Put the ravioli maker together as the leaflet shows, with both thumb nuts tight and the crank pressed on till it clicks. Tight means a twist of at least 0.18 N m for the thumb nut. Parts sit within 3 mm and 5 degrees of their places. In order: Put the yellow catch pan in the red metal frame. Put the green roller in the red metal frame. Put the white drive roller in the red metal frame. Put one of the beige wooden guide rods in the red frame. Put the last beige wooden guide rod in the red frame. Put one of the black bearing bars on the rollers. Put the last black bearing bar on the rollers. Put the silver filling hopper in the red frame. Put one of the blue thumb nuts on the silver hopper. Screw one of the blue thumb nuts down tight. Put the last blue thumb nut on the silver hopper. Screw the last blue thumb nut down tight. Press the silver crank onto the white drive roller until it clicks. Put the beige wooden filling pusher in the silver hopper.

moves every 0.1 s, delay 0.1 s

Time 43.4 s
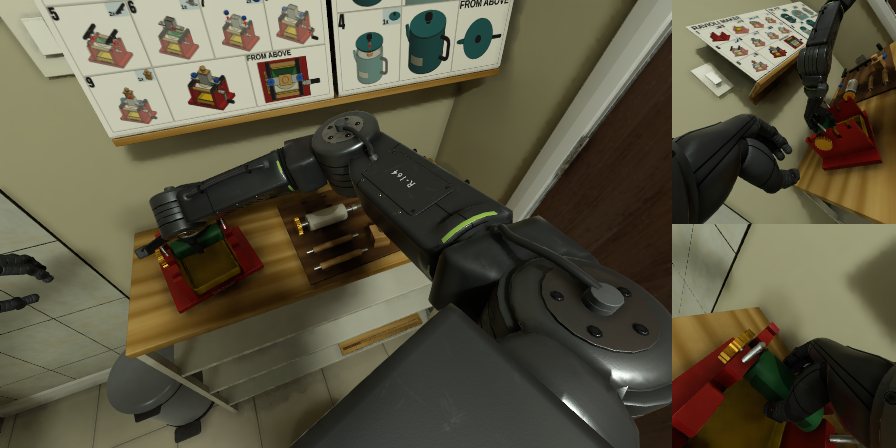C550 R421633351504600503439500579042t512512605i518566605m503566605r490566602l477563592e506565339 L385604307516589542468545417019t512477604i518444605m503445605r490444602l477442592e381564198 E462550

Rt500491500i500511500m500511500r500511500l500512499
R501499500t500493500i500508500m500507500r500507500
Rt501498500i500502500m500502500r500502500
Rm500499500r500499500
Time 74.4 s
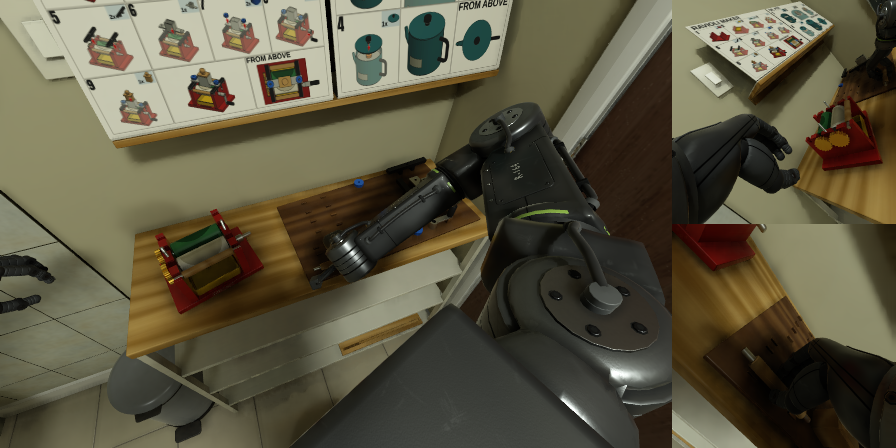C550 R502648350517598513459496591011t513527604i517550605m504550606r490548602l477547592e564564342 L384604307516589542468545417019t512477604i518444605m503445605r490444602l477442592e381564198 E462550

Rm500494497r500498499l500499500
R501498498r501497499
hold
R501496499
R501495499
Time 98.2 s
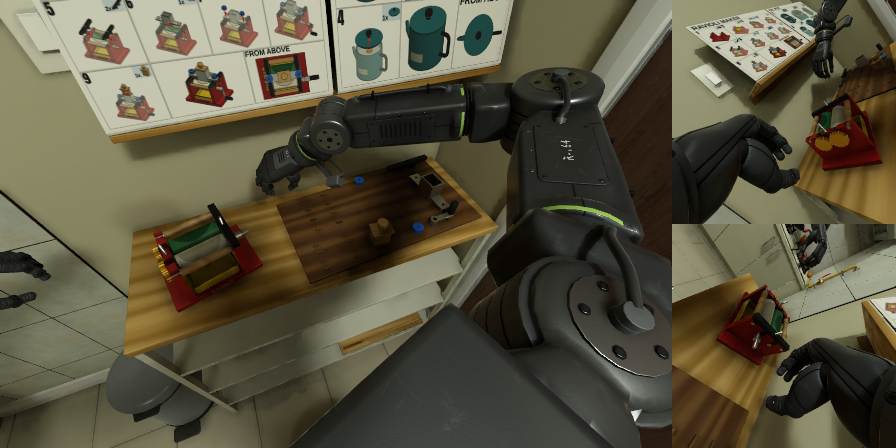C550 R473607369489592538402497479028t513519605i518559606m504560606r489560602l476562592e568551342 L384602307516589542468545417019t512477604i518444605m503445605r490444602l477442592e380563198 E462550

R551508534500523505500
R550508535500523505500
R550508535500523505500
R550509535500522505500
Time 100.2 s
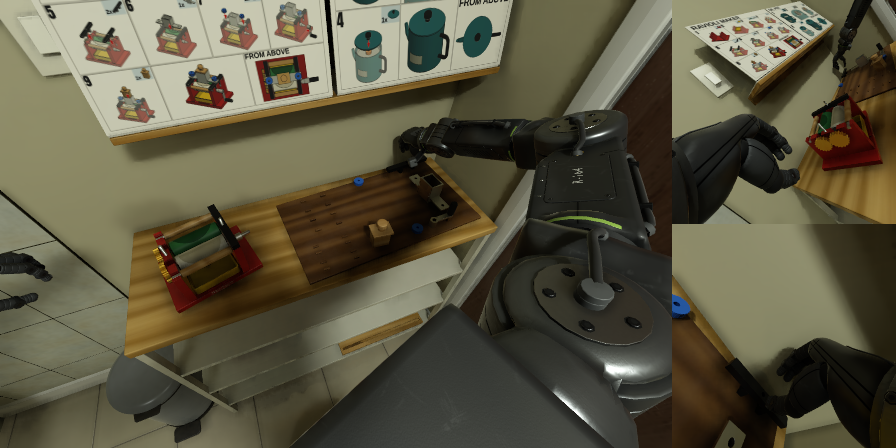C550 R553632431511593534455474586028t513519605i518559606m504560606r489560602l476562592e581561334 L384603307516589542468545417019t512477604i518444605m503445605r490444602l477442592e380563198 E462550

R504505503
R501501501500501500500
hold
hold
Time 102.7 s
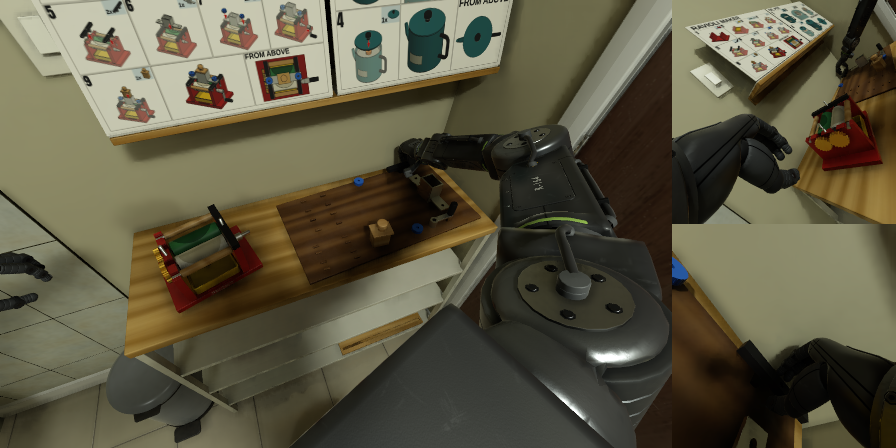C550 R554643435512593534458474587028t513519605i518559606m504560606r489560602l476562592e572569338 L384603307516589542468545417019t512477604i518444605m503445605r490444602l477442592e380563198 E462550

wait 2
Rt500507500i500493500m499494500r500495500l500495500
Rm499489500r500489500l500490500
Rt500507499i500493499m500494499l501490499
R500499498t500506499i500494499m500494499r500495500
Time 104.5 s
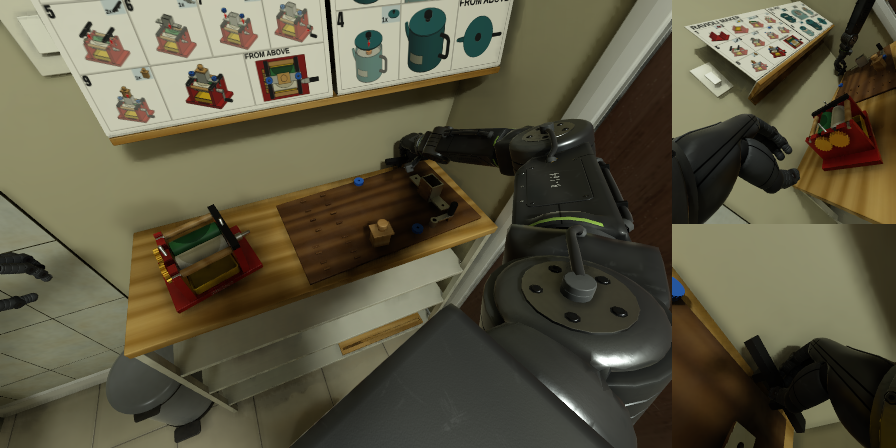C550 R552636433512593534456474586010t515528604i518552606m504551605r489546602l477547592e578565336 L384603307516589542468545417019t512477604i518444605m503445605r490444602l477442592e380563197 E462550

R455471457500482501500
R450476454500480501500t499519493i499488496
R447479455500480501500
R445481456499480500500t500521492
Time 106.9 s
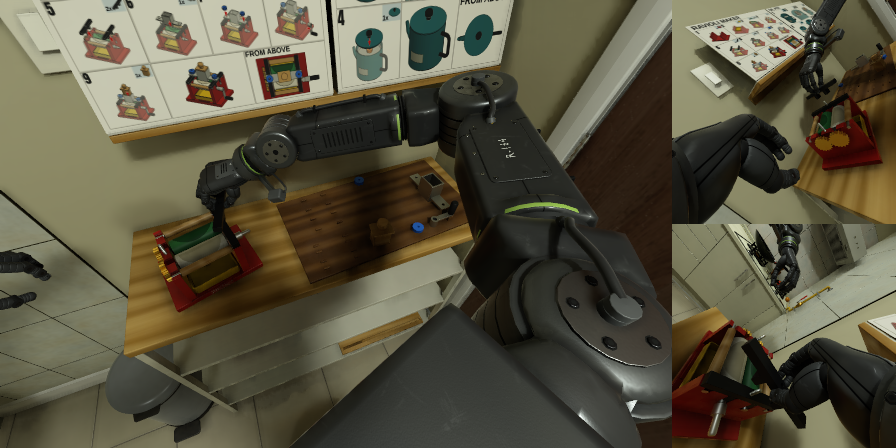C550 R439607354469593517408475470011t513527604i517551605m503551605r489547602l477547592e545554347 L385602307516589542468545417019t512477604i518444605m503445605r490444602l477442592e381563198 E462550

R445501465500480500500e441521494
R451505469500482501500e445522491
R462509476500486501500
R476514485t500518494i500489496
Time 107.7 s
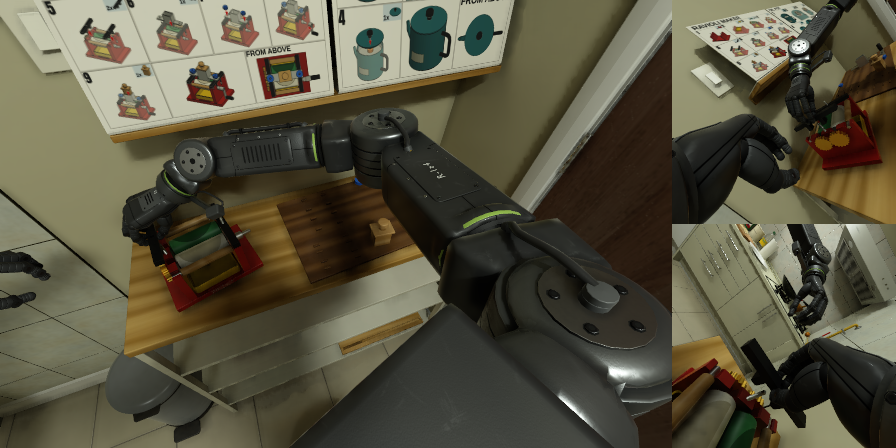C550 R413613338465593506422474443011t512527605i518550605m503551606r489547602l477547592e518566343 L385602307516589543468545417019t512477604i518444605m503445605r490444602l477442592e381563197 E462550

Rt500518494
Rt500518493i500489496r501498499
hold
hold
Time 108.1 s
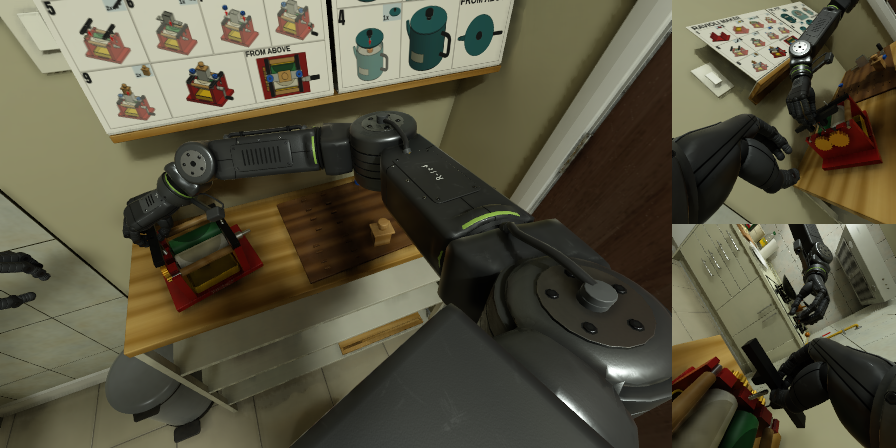C550 R412613338464593506422474443011t512527604i518551605m503551606r489547602l477547592e518566343 L385602307516589543468545417019t512477604i518444605m503445605r490444602l477442592e381563197 E462550

Ri499490496r500498499
R502499500t501519493i499489496m501494497
R503500500t501520492
Rt501521492
R503500500
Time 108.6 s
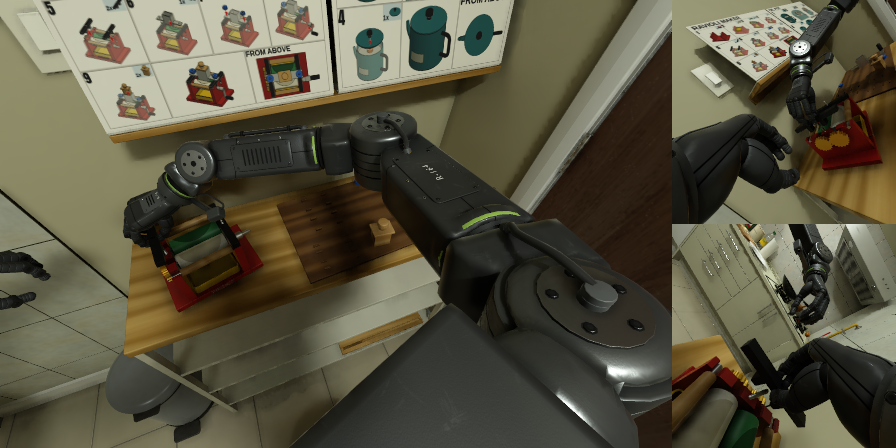C550 R413613338464593506422474443011t512527604i519550605m503551605r490547602l477547592e518566343 L385602307516589543468545417019t512477604i518444605m503445605r490444602l477442592e381563197 E462550

Rt502522491i498488495m500493497
R502499500
Rt502521492
Ri500487495
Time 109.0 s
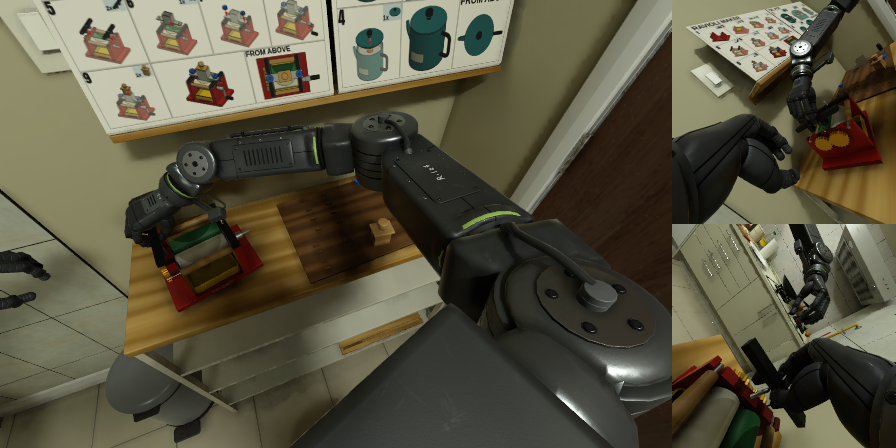C550 R413613338464593506422474443011t513527604i517550605m503551605r489547602l477547592e519566343 L385602307516589543468545417019t512477604i518444605m503445605r490444602l477442592e381563197 E462550

R502499499502499499500
R502499498506498497500
R503499497509497496500
R503498497510497496500
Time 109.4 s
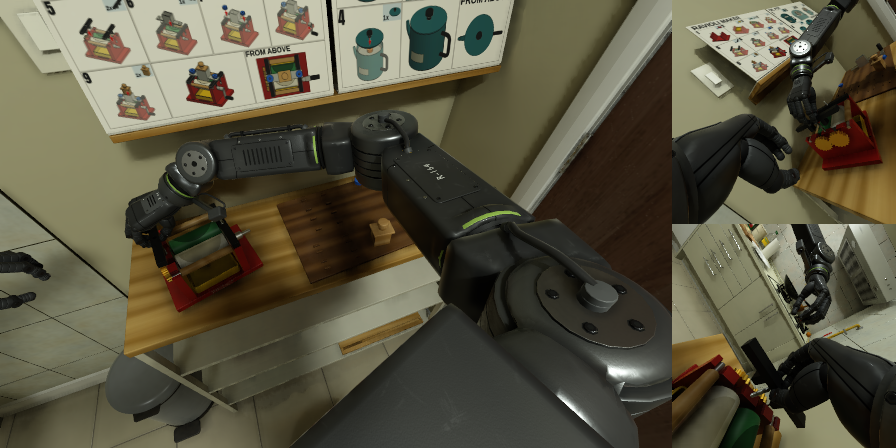C550 R413613338465593508422476441011t513527604i519550605m503550605r490547602l477547592e518566343 L385602307516589542468545417019t512477604i518444605m503445605r490444602l477442592e381563197 E462550

R503498498508497497500
hold
hold
hold
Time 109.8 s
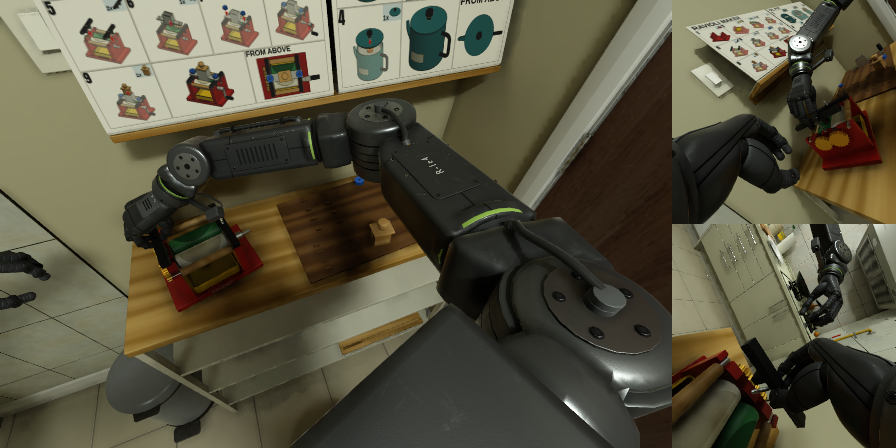C550 R414613338468594516424485437011t513527604i519550605m503550605r490547602l477547592e517562344 L385602307516589543468546417019t512477604i518444605m503445605r490444602l477442592e381563198 E462550

Rt501520493i498488496m501494498
R501502499
R501504499501499499500
R501506499502498499500t501519493i499488495
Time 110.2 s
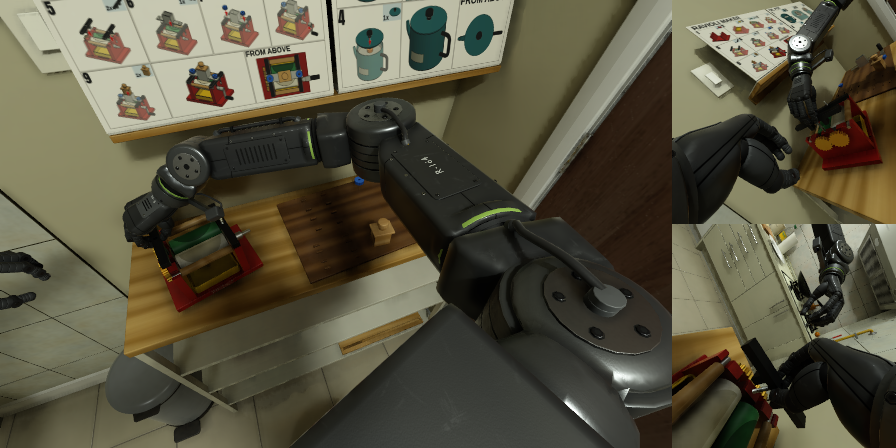C550 R414613338469594516424486437011t513527604i518551606m504551606r490547602l477547592e517562344 L385602307516589543468545417019t512477604i518444605m503445605r490444602l477442592e381563198 E462550

R501506499t501517494i499489496r500499500
R502507499m500495498
R502507500t500516494i500490496
R502507500
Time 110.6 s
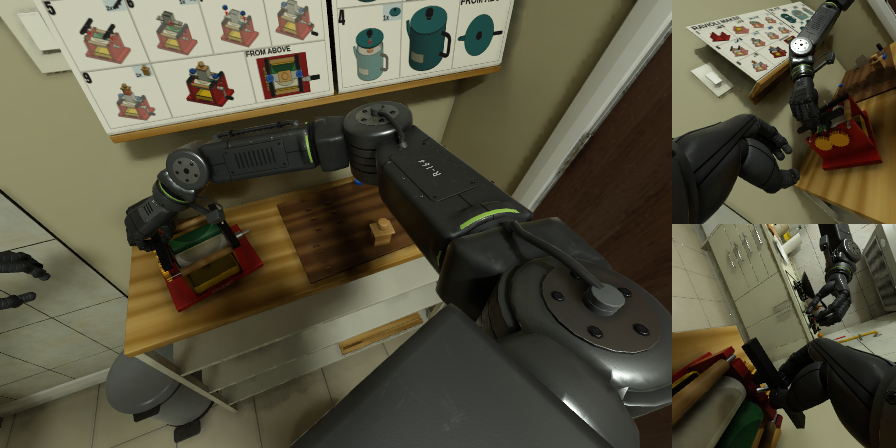C550 R414616338469594517425487435011t513527604i517551605m503551606r489547602l477547592e516563343 L385602307516589543468545417019t512477604i518444605m503445605r490444602l477442592e381563197 E462550

R501506500t500516495
R501506499t501518494i499489496r500498499
R501506499t501520493m500494497
R502506499
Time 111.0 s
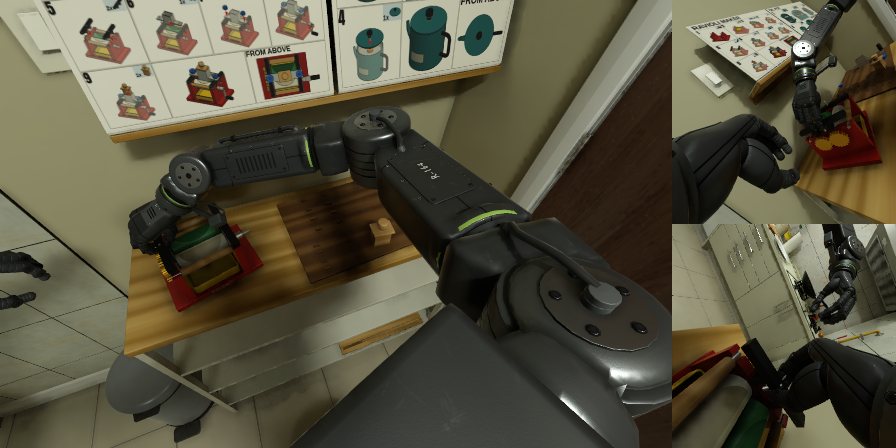C550 R414619338469594517425487435011t513527605i518550605m503550606r489546602l477547592e516565343 L385602307516589543468545417019t512477604i518444605m503445605r490444602l477442592e381563197 E462550

R502506500i499488496
R501506500e497501498
R501506499
R501507499t501518493i500488495
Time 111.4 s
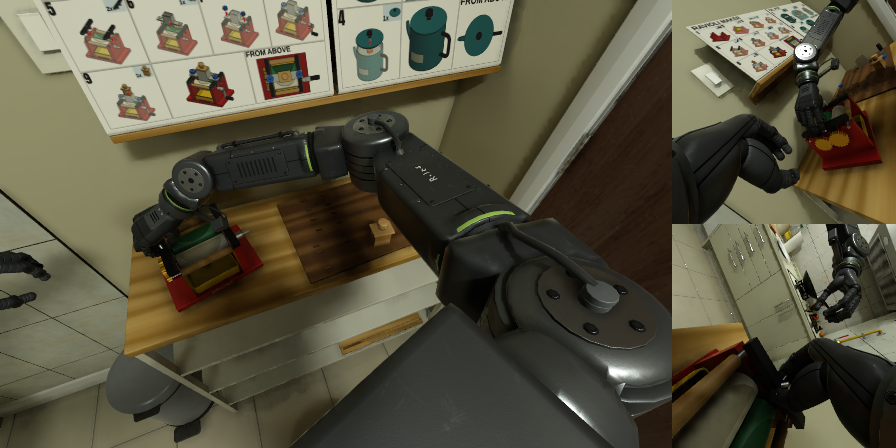C550 R414621338469594517425487435011t513527604i517551605m503550605r489546602l477547592e516566343 L385602307516589543468545417019t512477604i518444605m503445605r490444602l477442592e381563198 E462550

R501507499
R501506499
hold
Rt501521492
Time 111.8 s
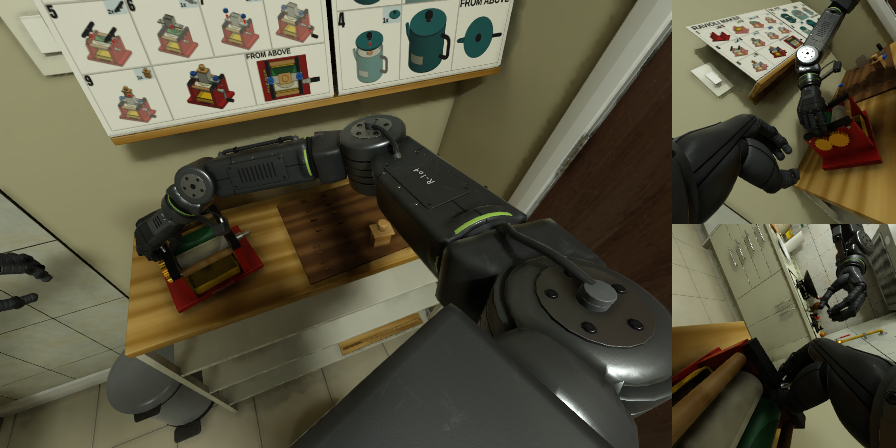C550 R413624338469593518425487435011t513527604i518550605m503550605r489547602l477547592e515567342 L385603307516589543468545417019t512477604i518444605m503445605r490444602l477442592e381563198 E462550

Rt502523491i499487495
hold
R501499500500500500500
R501500500
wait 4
Rt501521492i500488495
Rt500510497i500494498m500497499r500499500
Rt500499500i499500500m500501500r500501500
Rt500499500i500501500l500501500
Rt500499500i500502500m500502500r500502500l500502500
Rt500498500i500502500m500502500r500503500l500503500
Rt500496500i500504500m500504500r500505500l500505500
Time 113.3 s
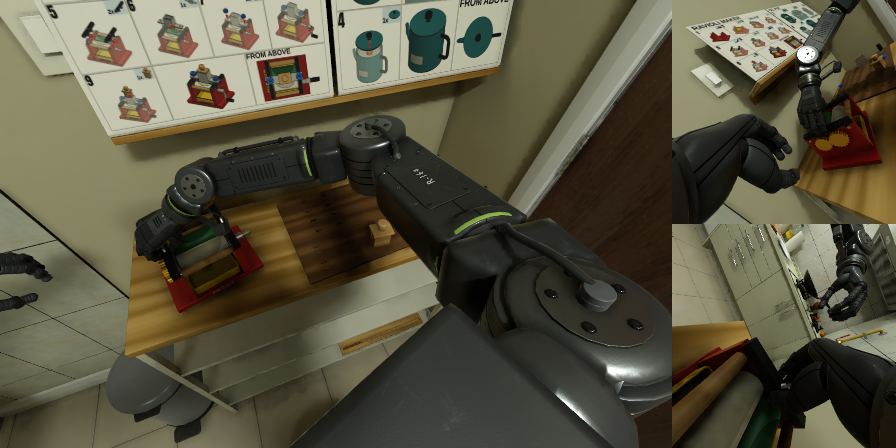C550 R413624338469593518425487435015t513525605i517553605m503552605r489548601l477548592e515568342 L385603307516589543468545417019t512477604i518444605m503445605r490444602l477442592e381563198 E462550

Rt500493500i500507500m500507500r500508500l499512500
Rt500495500r500511501l499512500
Rr500508501l500508500
hold
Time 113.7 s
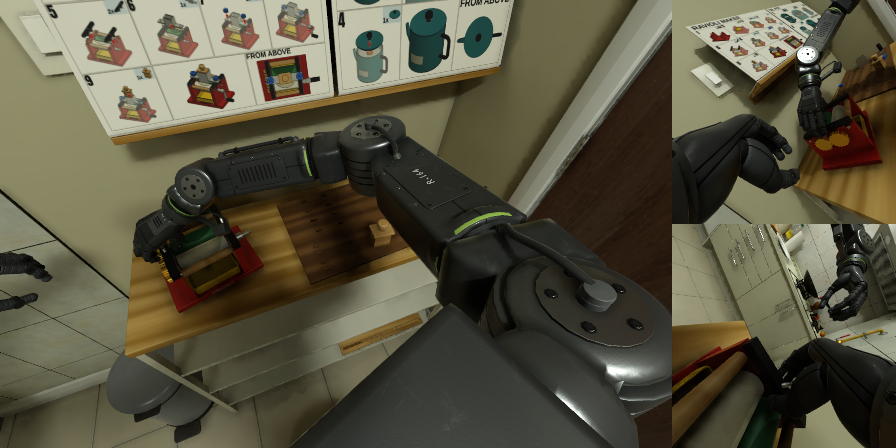C550 R414624338469593518425487435027t512519605i517559605m503558605r489556602l476558592e515568342 L385603307516589543468545417019t512477604i518444605m503445605r490444602l477442592e381563198 E462550

Rl501501500
Rm501500500
R502499499t500501500
R502498499
R502488500
R503474500
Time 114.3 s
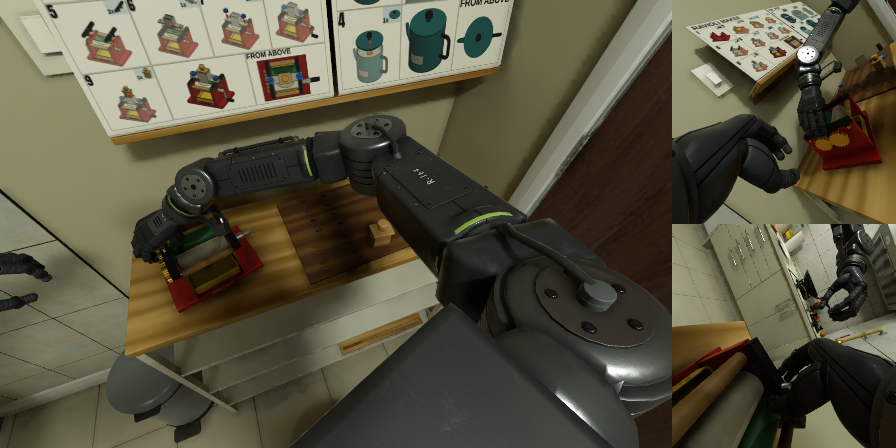C550 R414624338469593518425487435028t512519604i517560605m504560605r489560602l477561592e515567342 L385603307516589543468545417019t512477604i518444605m503445605r490444602l477442592e381563198 E462550

R511463504500504500500
R523459509500508499500
R538463517499513499500e538466512
R549469522498516499500
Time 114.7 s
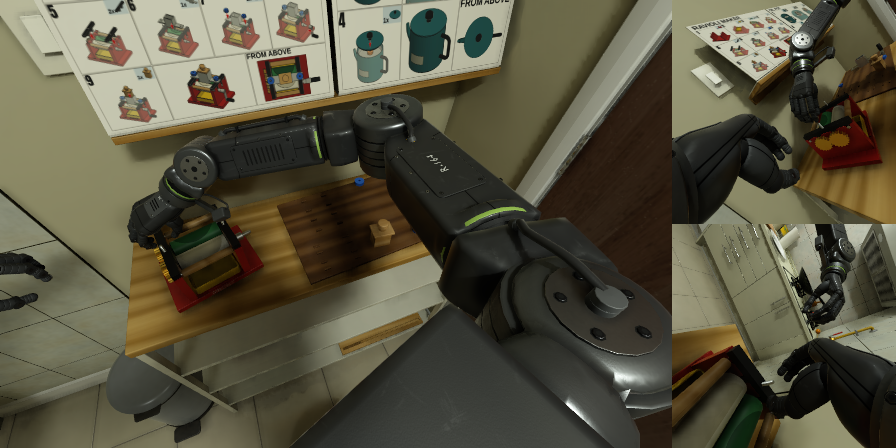C550 R420610341471594520420488441028t512519604i517560605m504560605r489560602l477561592e523558346 L385603307516589543468546417019t512477604i518444605m503445605r490444602l477442592e381563198 E462550

R557477525498518499500
R561482525498519498500
R563488525498520498500
R563492526498521498500e557487495
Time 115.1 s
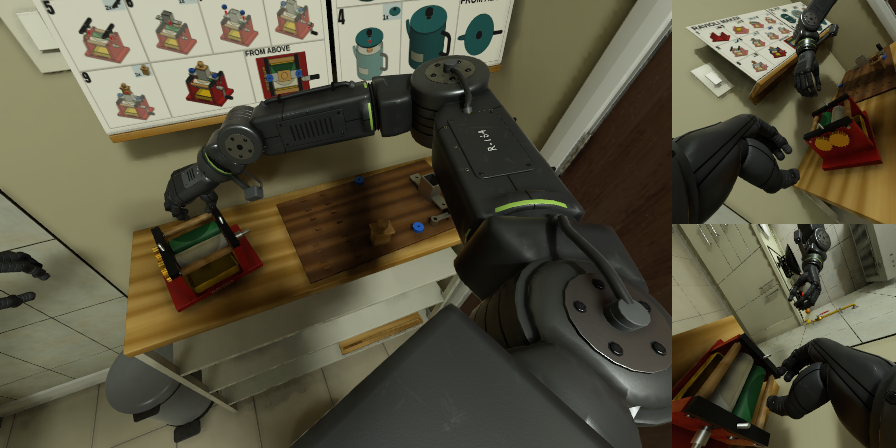C550 R436603348476594523410488458028t512519604i517560605m504560605r489560602l477561592e537550347 L385602307516589543468545417019t512477604i518444605m503445605r490444602l477442592e381563197 E462550

R564496527498521498500
R564497527498521498500
R564499526498521498500
R564499527498521498500
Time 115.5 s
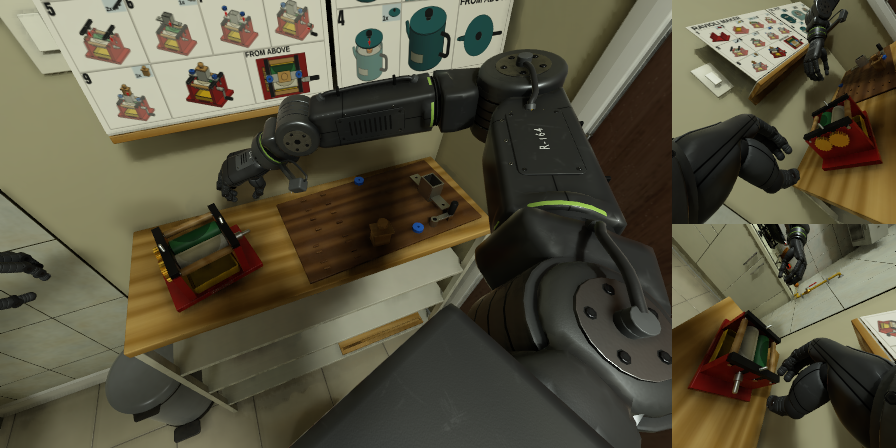C550 R460602359485595527402488484028t512519604i517560605m504560605r489560602l477561592e562548344 L385602307516589543468545417019t512477604i518444605m503445605r490444602l477442592e381563198 E462550

R564500527498521498500
R563501527498521498500e545504478
R563502527498521497500
R563504528498521497500
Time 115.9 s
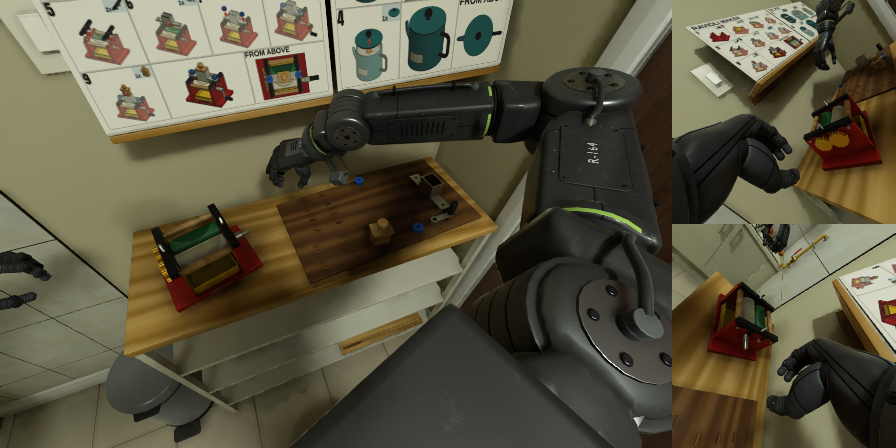C550 R482602369493596527401490509028t512519604i517560605m504560605r489560602l477561592e579550336 L384602307516589542468545417019t512477604i518444605m503445605r490444602l477442592e380563198 E462550

R564505528498521497500
R564506528499521498500
R563506528499521498500
R562507529499521498500
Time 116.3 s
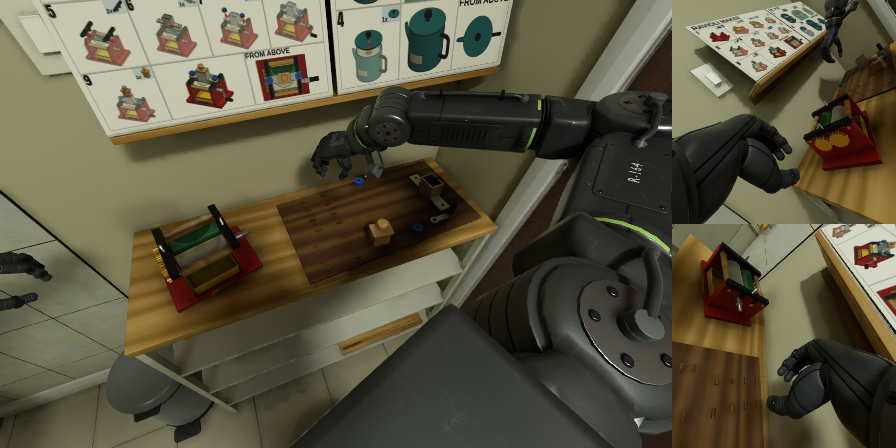C550 R500604377500597526405492530028t512519604i517560605m504560605r489560602l477561592e588553330 L384603307516589542468545417019t512477604i518444605m503445605r490444602l477442592e380563198 E462550

R561508529499521498500
R561510528499521498500
R561512527498521498500
R561513527498520498500
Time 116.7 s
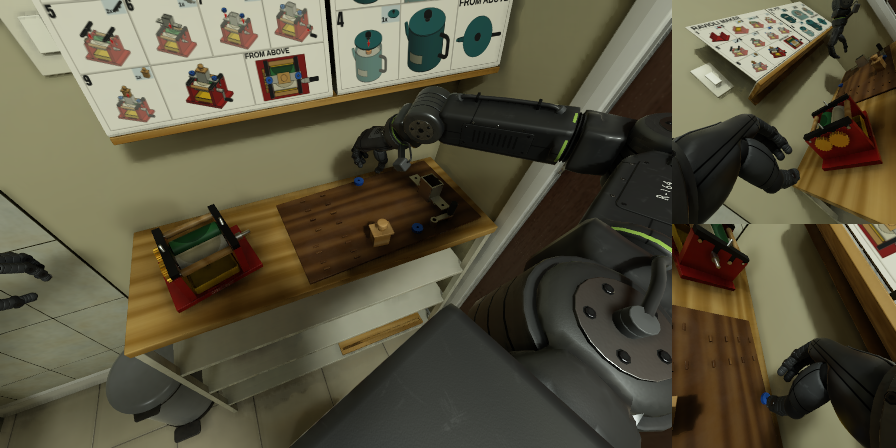C550 R521607387508597523415494552028t512519604i517560605m504560605r489560602l477561592e596555322 L384603307516589542468545417019t512477604i518444605m503445605r490444602l477442592e380563198 E462550

R561514527499520498500
R560514527499520498500
R559517526499520498500
R558519526499520498500
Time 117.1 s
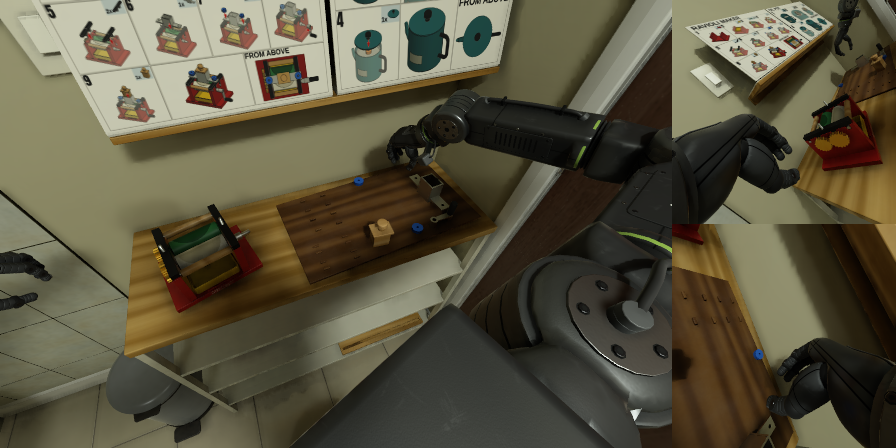C550 R542612397514597518429497571028t512519604i517560605m504560605r489560602l477561592e600556317 L384603307516589542468545417019t512477604i518444605m503445605r490444602l477442592e380563198 E462550

R555524524499519497500
R550527523499518498500
R538529517500514498500
R525528511500509499500
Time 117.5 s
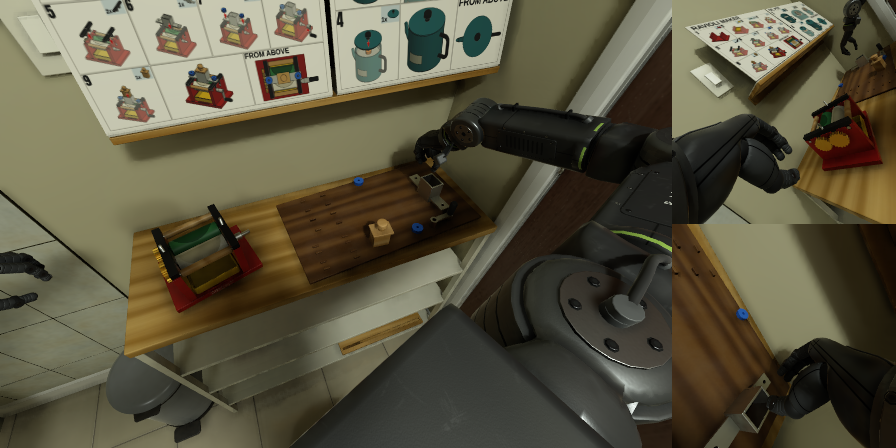C550 R560621405519597513447500585028t512519604i517560605m504560605r489560602l477561592e600556318 L384603307516589542468545417019t512477604i518444605m503445605r490444602l477442592e380563198 E462550

R512521505
R505512501
hold
R500501499
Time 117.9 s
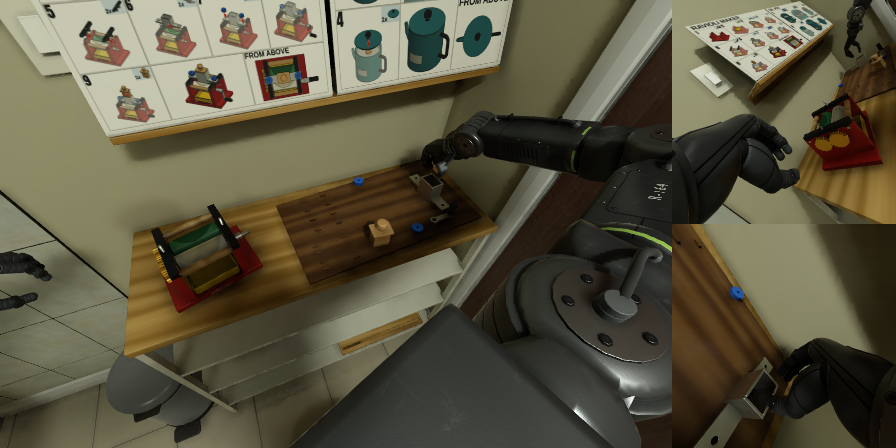C550 R565628407521597512451500587028t512519604i517560605m504560605r489560602l477561592e598556320 L384603307516589542468545417019t512477604i518444605m503445605r490444602l477442592e380563198 E462550

hold
hold
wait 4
R498498498
hold
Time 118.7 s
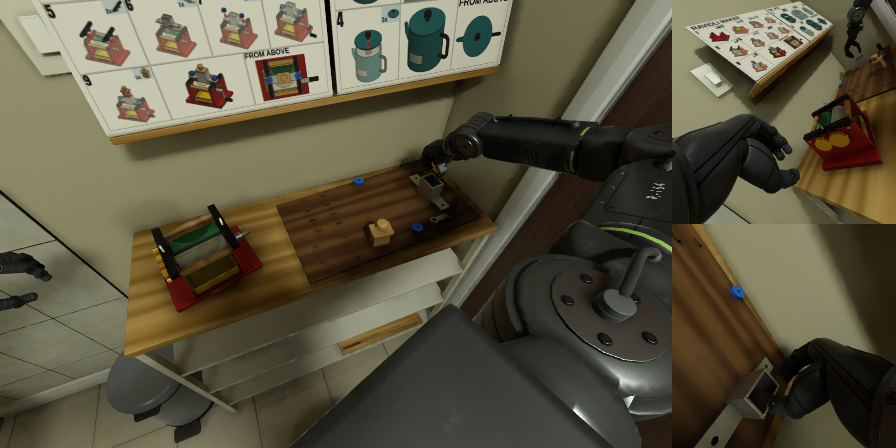C550 R565628407521597512451500587028t512519604i517560605m504560605r489560602l477561592e597556320 L384603307516589542468545417019t512477604i518444605m503445605r490444602l477442592e380563198 E462550

hold
hold
R501504498t500499500i501501500m500501500r500501500l500501500
R502509497t500493500i501506500m500507500r500507500l500507500
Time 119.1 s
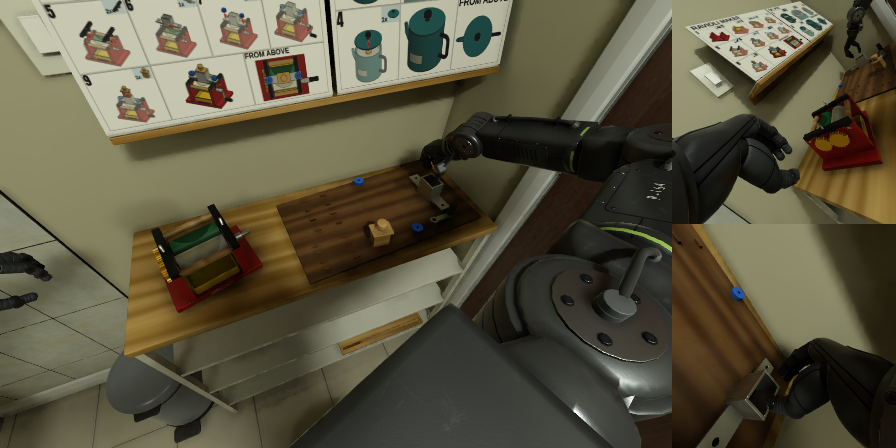C550 R564628407521597512451500587028t512519604i517560605m504560605r489560602l477561592e597556320 L384603307516589542468545417019t512477604i518444605m503445605r490444602l477442592e380563198 E462550

R502514497t500488500i500512500m500512500r500512500l500512500
R501515497t500484500i500516500m500516500r500516500l500515498
R501515498t500486500i500513500m500513500r500513500l500512498
R500513498
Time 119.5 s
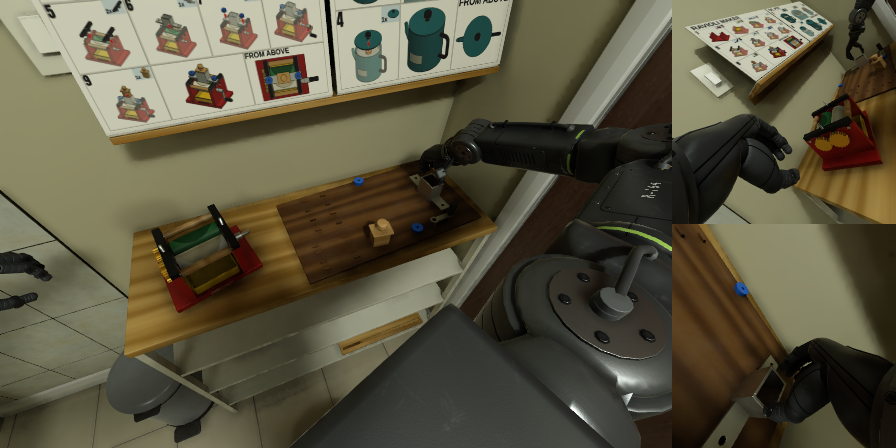C550 R565633406521597512451500587055t512506605i518574606m504574606r489574603l477576591e596557321 L384603307516589542468545417019t512477604i518444605m503445605r490444602l477442592e380563198 E462550

R500511499t500496500
R500510499
R500508499
R500505499
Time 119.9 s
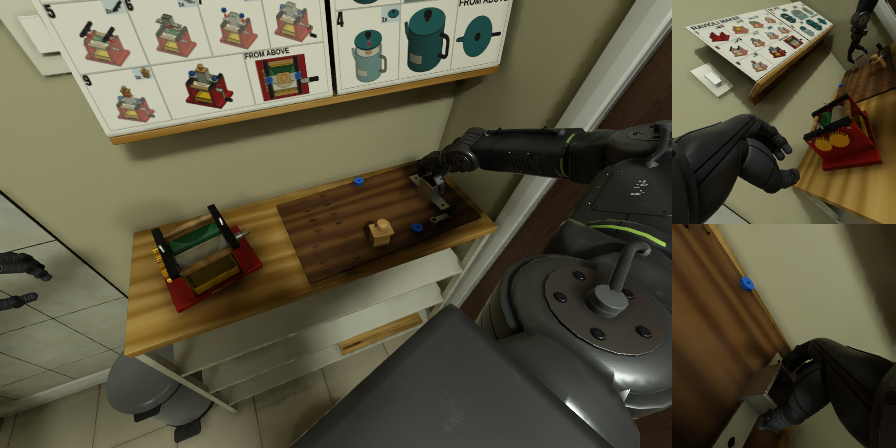C550 R565636406521597512451500587066t512500605i518578605m504579606r489579602l477580590e595557322 L384603307516589542468545417019t512477604i518444605m503445605r490444602l477442592e380563198 E462550

R500503499
hold
hold
hold
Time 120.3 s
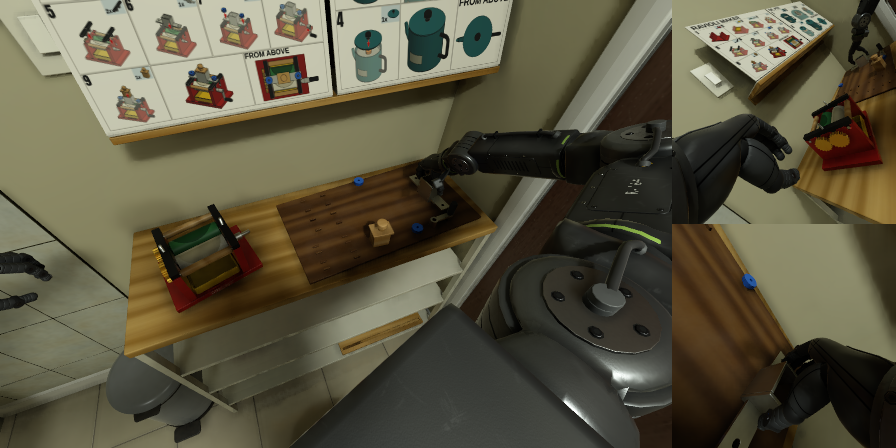C550 R565638407521597512451500587066t512500605i518578605m504579606r489579602l477580590e595557323 L384603307516589542468545417019t512477604i518444605m503445605r490444602l477442592e380563198 E462550

Rt500502500i500497500m500498500r500498500l500499500
Rt500507500i500492500m500492500r500493500l500494502
Rt500511500i500488500m500488500r500489500l500490502
Rt500510500i500495500m500493500r500490500l500491501
Rt500503500i500501500m500495500r500495500l500494500
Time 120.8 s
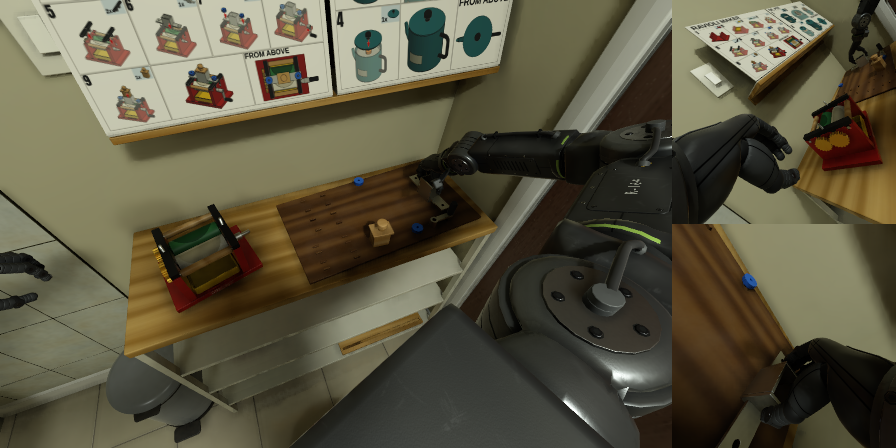C550 R565638407521597512451500587049t512507605i518570605m504569606r489569603l477571592e595557323 L384603307516589542468545417019t512477604i518444605m503445605r490444602l477442592e380563198 E462550

Rt501506500i500496500m500498499r500495500l500495500
Rt502522497i499487499m500494499r501497499l500497500
Rt503537490i499479496m500490497r501495499
Rt503541487i499479495m500489497r501494499
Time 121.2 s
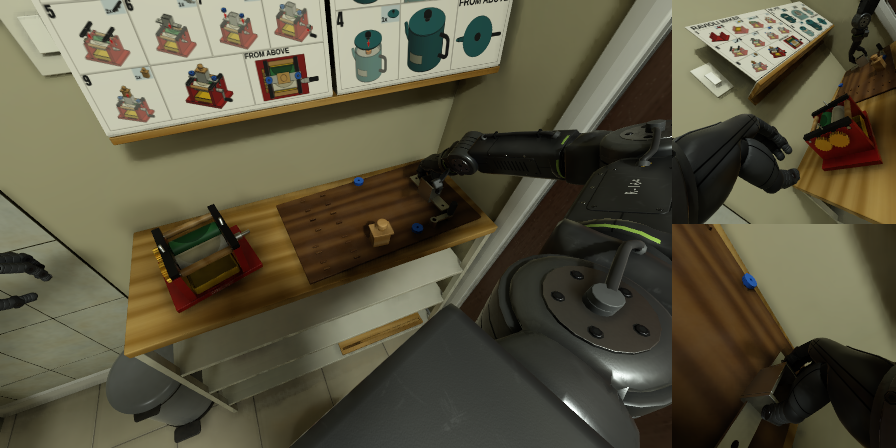C550 R565638407521597512451500587047t513509605i518569606m504568605r489568602l477566592e595557323 L384603307516589542468545417019t512477604i518444605m503445605r490444602l477442592e380563198 E462550

Rt502539488i500477495m500487497r500494499l500499500
R500496499t501534491i500480497m500488498r500495499l500497500
R500484499t500527494i500483498m500490499r500496500
R499469499t499520497i500487499m500493499r500497500
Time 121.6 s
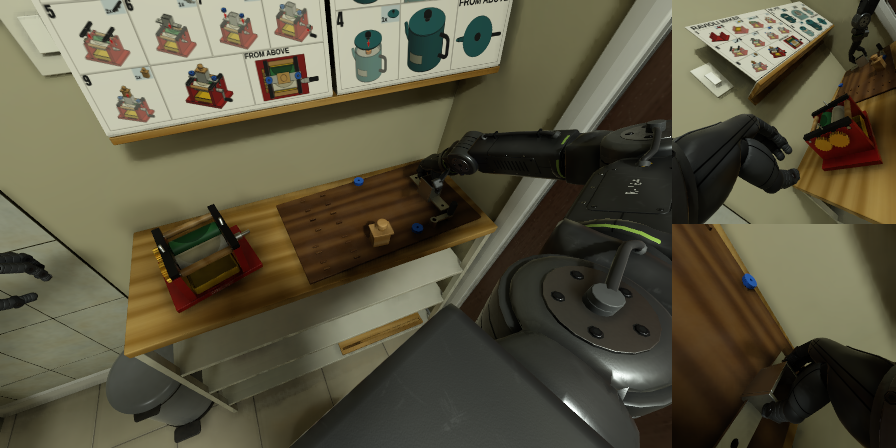C550 R565637406521597512451500587046t513510605i518569605m503568606r489567602l477564592e595557323 L384603307516589542468545417019t512477604i518444605m503445605r490444602l477442592e380563198 E462550

R495452498500499500500t499515498i500490499m500494499r500498500
R489441495500497500500t499511499i500493499m501495499
R475440490500492500500t499508499i500494499m501496499r500499500
R462447483500486500500t499510499
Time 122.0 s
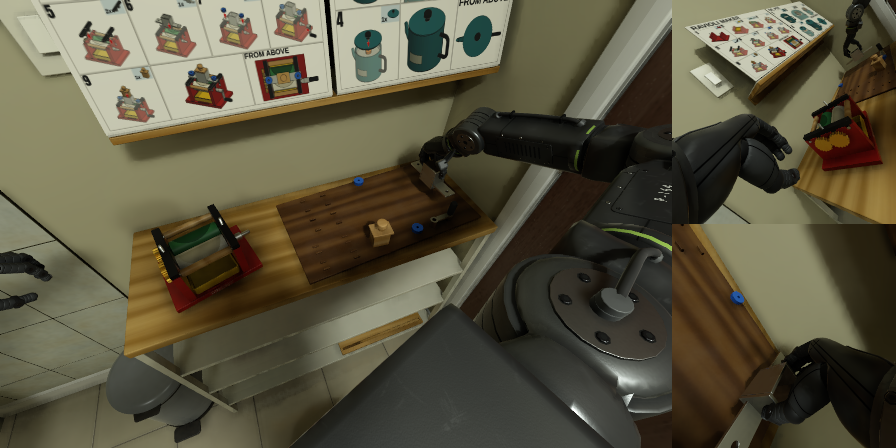C550 R561620406521597512448500586048t513508605i518568605m504568605r489567602l477563592e599555318 L384603307516589542468545417019t512477604i518444605m503445605r490444602l477442592e380563198 E462550

R449458478500482500500t499516498i500492499m500495499r501498500
R442468474500479500500t500524496i500489499m500493499r501497500
R438476472500477500500t501529494i499486498m500492498
R437481470500476500500t502528495l500499500
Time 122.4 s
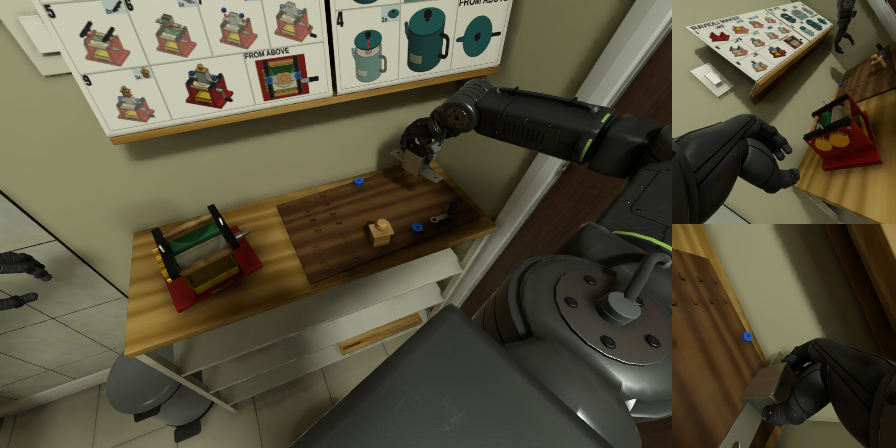C550 R543608398518597517430500572047t512509604i518568605m504568605r490568603l477563592e600554318 L384603307516589542468545417019t512477604i518444605m503445605r490444602l477442592e380563198 E462550

R435484469500476500500t501524496i499487499
R434487469499476500500t501522497i500488499m500492499r500497499
R434489470499476501500t501520497i500489499m500493499
R434491470499476501500t501518498i500490499m500494499
